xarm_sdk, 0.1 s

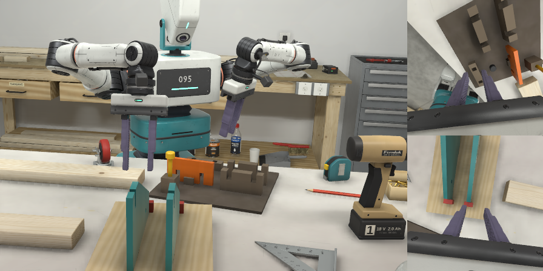R 601 -350 154, 23 -13 -97, -49 -87 0, 46. L 394 23 145, -21 -11 -97, 50 -87 -1, 34. Base. Camera 1636 -761 553, -84 47 -28, 48 88 3
right.set_servo_cartesian([600.8, -350.1, 154.3, -179.9, -15.1, -29.2])
right.set_gripper_position(304)
left.set_servo_cartesian([393.8, 23.2, 145.4, -179.4, 13.6, 29.8])
left.set_gripper_position(226)
base.move(0.0, 0.0, 0.0)

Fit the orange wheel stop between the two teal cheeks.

right.set_servo_cartesian([601.2, -349.5, 154.5, -180.1, -15.1, -29.2])
left.set_servo_cartesian([415.4, -36.8, 137.2, -180.3, 17.0, 37.1])
